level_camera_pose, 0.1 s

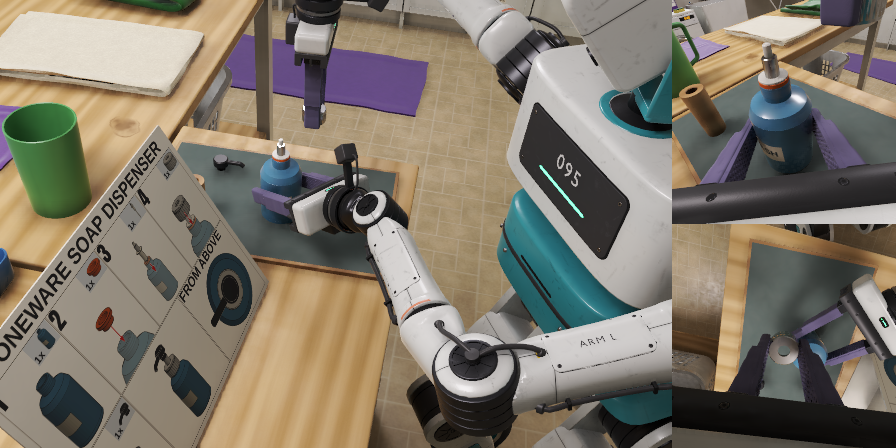R 1 629 922, 0 100 0, -12 0 -99, 37. L -54 751 878, -58 41 70, 77 1 64, 68. Base. Camera 810, 4 69 73, 100 -6 0
R500657481500600500488500401037 L487688469442541570577501564068 B500500500

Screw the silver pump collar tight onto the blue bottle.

R493654474500600500503500400000 L487688469442541570577500564032
